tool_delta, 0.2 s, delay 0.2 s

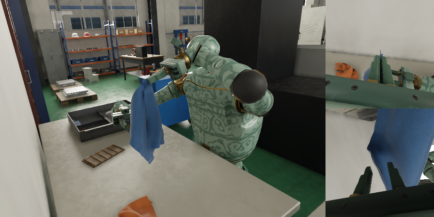R -146 326 774, 37 0 -93, 93 1 37, 34. L -52 148 753, -85 35 -39, -42 0 91, 3. Base. Camera 570, -2 32 95, 100 7 0

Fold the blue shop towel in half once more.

R502499508500500500500 L500500500500500500501 B500500500
